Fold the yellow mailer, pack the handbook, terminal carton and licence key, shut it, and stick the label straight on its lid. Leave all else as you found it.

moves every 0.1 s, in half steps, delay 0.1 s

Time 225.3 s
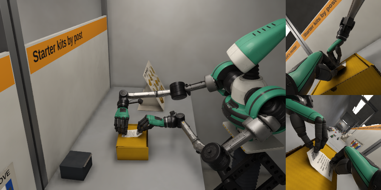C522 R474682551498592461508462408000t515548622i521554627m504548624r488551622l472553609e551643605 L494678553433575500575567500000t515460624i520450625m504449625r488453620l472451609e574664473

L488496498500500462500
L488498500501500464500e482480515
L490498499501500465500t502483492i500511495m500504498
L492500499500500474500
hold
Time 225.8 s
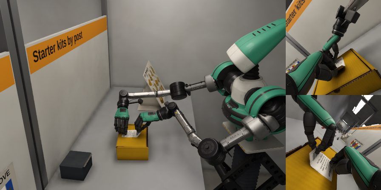C522 R474682551498592461508462408000t515548622i521554627m504548624r488551622l472553609e551644605 L493678553460591501591540500000t515461624i520450625m504449625r488453620l472451609e570660476

hold
hold
Lt501491497i500505498m500502499r500501499
Lt500500501i500501500m500501500r500501500
L500500498t500501500i500499500m500499500r500499500l500499500
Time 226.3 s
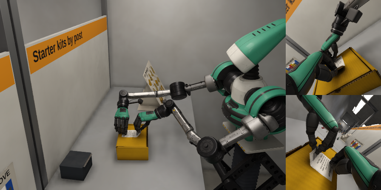C522 R474682551498592461508462408000t515548622i521554627m504548624r488551622l472553609e551644605 L493678554462593501593538499000t515462624i520450625m504449625r488453619l472451609e570660477

Lt500501500i500498500m500498500r500498500l500498500
Lt500502499i500497500m500497500r500497500l500497500
Lt499503500i500497500m500497500r500496500l500496500
Lt499510500i500489500m500489500r500489501l500490500
L498498500t499515500i500486500m500487500r500484502l500482500
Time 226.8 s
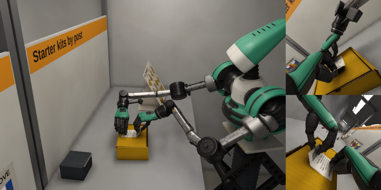C522 R474682551498592461508462408000t515548622i521554627m504548624r488551622l472553609e551644605 L493678553462593500593538499007t516466624i520445625m504444625r488448620l472446609e570660476

Lt499515499i501488500m500489500r500486502l500485500
L500496502500500500500t499513499r500491501
Lt499510500l500497500
Rl500499500
Rl500501500 Lt499503501r500499500
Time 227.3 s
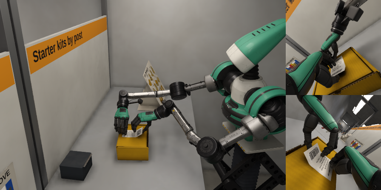C522 R474682551498592461508462408000t515548622i521554627m504548624r488551622l472552609e551644605 L492678553462593500593538500035t515483623i521433625m504433625r488433621l472431609e570660477

Lt500494501
Ri499482493m500495498r500496500l500497500 L498500500t500491500
Rl500496500 L498498500t500492500
L502498500
Ri496485494 L506498501
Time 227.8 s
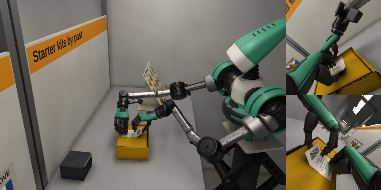C522 R474681551498592461508462408000t515548622i524551626m504548624r488547622l472549609e551644605 L493677553462593500593538500027t515474624i521433625m504433625r488432622l472430609e570660477

Rt502507497i496492496m501499499r500503500l500503500 L510502501
L510502501
Rt503512495i499487495m501497499r500503500 L512500498
L512500498
L508500499
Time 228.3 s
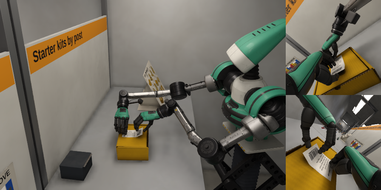C522 R474681551498592461508462408000t514548622i522552626m504548624r488550622l472552609e551644605 L496677553462593500593538500026t515474624i521433625m504433625r488432622l472430609e571661476

L502500502
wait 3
Rt503511495
hold
Rt503512495 L496502501
hold
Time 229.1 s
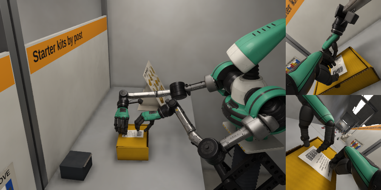C522 R474681551498592461508462408000t514547622i522552626m504548624r488551622l472552609e551644605 L497677553462593500593538500026t515474624i521433625m504433625r488432622l472430609e571661476

hold
hold
R505494503 L509476491
R513478506502502500500 L517454475
R527472504t502510496i498490496m500498499 L518446445501500504500
R541480502500502500500t502509496i499491496m500499499 L515456419499500508500e509498424
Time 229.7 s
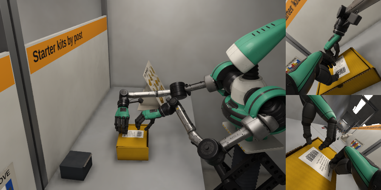C522 R475679551497593462507462408000t514546622i522551626m504548624r488551622l472552609e553646610 L498672550462593501593538499026t515474624i521433625m504433625r488432622l472430609e571661471

R548490499t502510496i499490496 L512466399499500510500e519498406
R546496499m500498499 L509470392499500510500e526496403
R534508499t502508497i498493497m500499499 L507474392499500510500e537496404
R522522501t502507497 L505476396499500510500e539492407
R512530500 L503480413499500508500e537490424
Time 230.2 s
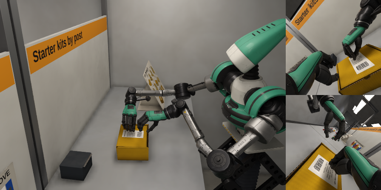C522 R486679551497593462507463408000t514546623i521550626m504548624r488551622l472552609e560651619 L500663525453588500588547499026t515474624i521433625m504433625r488432622l472430609e578660447

R506530499t503513495i499490496m501498499 L502484433501500506500e530490443
R502518500t504515493i499489495m501497498 L503490465
Rt504514494 L502496488
hold
R502508500 L496500501498498500500
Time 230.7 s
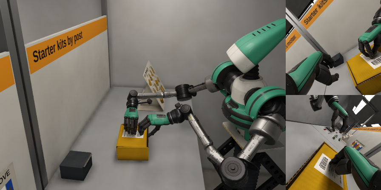C522 R487682552497592462507462408000t513547622i521551626m504549624r488551622l472552609e561652619 L501660513450587501587550499026t515474624i521433625m504433625r488432622l472430609e582659439

R512490498
R522472499e512492525
R534476499e519496534
R538498500m500497498
R530524500
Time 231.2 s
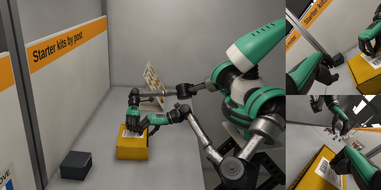C522 R492679551497593462507463408000t514546622i521550626m504548624r488551622l472552609e565652625 L501660513450587500587550500026t515474624i521433625m504433625r488432622l472430609e582659440

R512530500
R502524500 L500500500
hold
hold
hold
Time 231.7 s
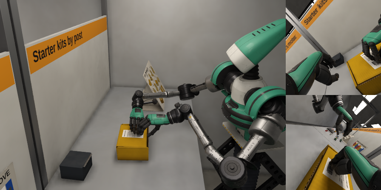C522 R495682551497592462507462408000t513547622i521550626m504549624r488551622l472552609e566654626 L501660513450586500586550500026t515474624i521433625m504433625r488432622l472430609e582659440

R500482500
R501452506502502500500
R507430531500514500500
R519430564500528500500t504514494
R529440591500538500500e574462594
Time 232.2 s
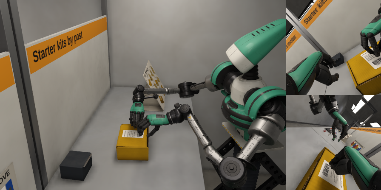C522 R496672557494593463498463407000t513546622i521550625m504549624r488551622l472552609e570650633 L500660513450587500587550500026t515474624i521433625m504433625r488432622l472430609e582659440

R533448600498542500500e589448598
R531454603498544500500e596432593
R531456599500542500500
R526462583500534500500
R519470562500526500500
